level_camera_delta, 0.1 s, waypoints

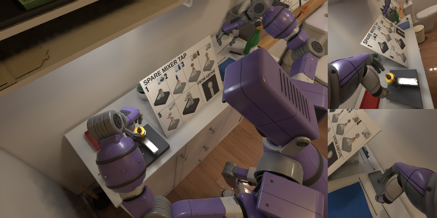R 315 667 890, 0 100 0, -98 0 20, 38, tips 15 20 124, 24 73 126, 7 74 125, -10 40 66. L -117 638 358, 0 100 0, -24 0 -97, 56, tips 15 -11 124, 24 -82 125, 6 -82 125, -10 -40 66. Camera 825, -1 82 57, 100 2 0

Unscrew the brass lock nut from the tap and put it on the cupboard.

R500499500501500500501t500500500i500500500m499499500r500500500 L505505521500516500501t500500500i500500500m500500500r500500500
